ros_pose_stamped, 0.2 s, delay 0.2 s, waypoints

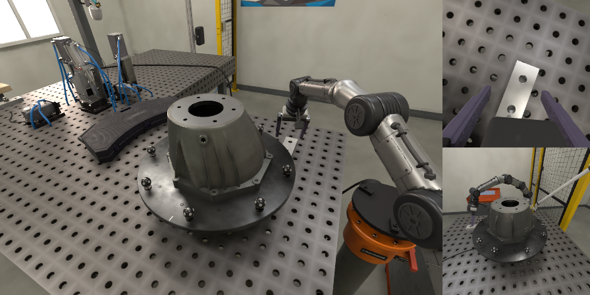R 659 -139 79, 29 -16 -94, -49 -87 0, 80. Camera 50 322 568, 77 -23 -60, -31 -95 -4
pose: {position: {x: 0.6592, y: -0.1389, z: 0.0788}, orientation: {x: 0.955, y: -0.247, z: 0.161, w: 0.042}}
gripper: {position: 0.0800}

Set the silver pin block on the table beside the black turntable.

pose: {position: {x: 0.6626, y: -0.1389, z: 0.0524}, orientation: {x: 0.952, y: -0.252, z: 0.167, w: 0.044}}
